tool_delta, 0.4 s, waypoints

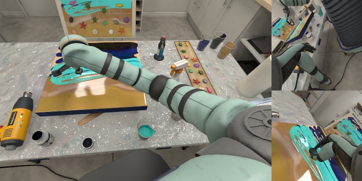R -224 426 387, -2 100 5, -53 -6 84, 9, tips 13 25 105, 13 55 105, 5 37 56. L -562 512 -91, 6 100 -5, -66 0 -75, 81, tips 13 16 100, 18 -95 101, 3 -95 102. Base. Head -25 50. Camera 613, 4 83 56, 100 -5 0

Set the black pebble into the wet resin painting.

R588512515505502480491t499506499i501495500m500500500 L500500500t500500500i500500500 B500500500 E501500
